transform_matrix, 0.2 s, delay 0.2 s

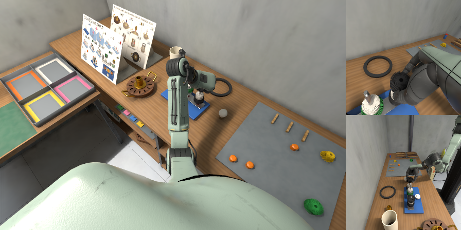R 618 328 172, 33 26 -91, 61 -79 0, 32, tips 20 21 149, 20 90 150, 8 54 76, -14 52 67. Base. Camera 83 48 767, 42 38 -82, 67 -74 0
matrix: 0.721 0.608 0.333 0.618 0.551 -0.794 0.258 0.328 0.421 -0.002 -0.907 0.172; gripper: 0.032; thumb: 0.020 0.021 0.149; index: 0.020 0.090 0.150; middle: 0.008 0.054 0.076; ring: -0.014 0.052 0.067
base: 0.000 0.000 0.000

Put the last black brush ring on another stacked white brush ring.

matrix: 0.721 0.608 0.333 0.618 0.551 -0.794 0.258 0.327 0.421 -0.002 -0.907 0.143; gripper: 0.017; thumb: 0.021 0.037 0.147; index: 0.022 0.075 0.148; middle: 0.008 0.053 0.076
